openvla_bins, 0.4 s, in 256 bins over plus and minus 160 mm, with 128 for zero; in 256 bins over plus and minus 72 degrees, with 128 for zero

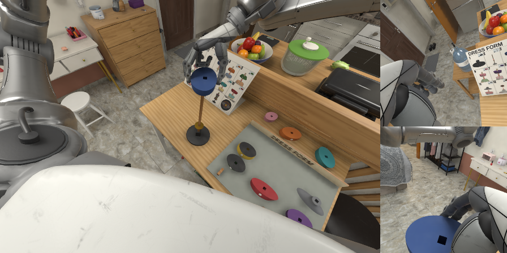R 44 -149 400, -8 81 58, -98 -15 8, 74, tips 11 6 133, 26 97 136, 7 96 135, -11 44 71. L -184 -388 386, 0 52 86, -31 81 -49, 104, tips 9 10 133, 25 -112 135, 7 -113 135, -11 -113 131. Base. Camera 656, 0 -51 -86

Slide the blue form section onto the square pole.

128 132 134 128 128 128 147 128 128 128 128 128 128 128 128 128 128 128 128 128 128 128 128 128 128 255 128 128 128 128 128 128 128 128 128 128 128 128 128 128 128
